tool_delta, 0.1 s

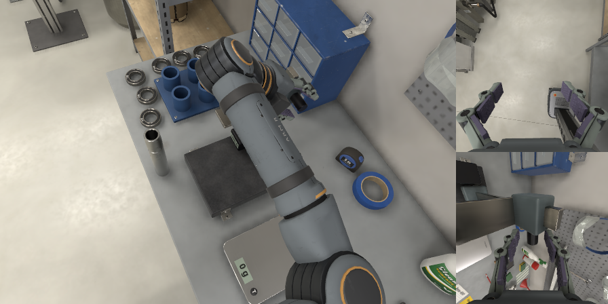R 171 481 364, 68 68 27, 61 -73 30, 50. L -742 371 -84, -31 90 30, 85 13 51, 106. Camera 839, 6 88 46, 100 -6 0

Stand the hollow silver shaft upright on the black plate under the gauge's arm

R502501482502502502500 L500500500500500500500
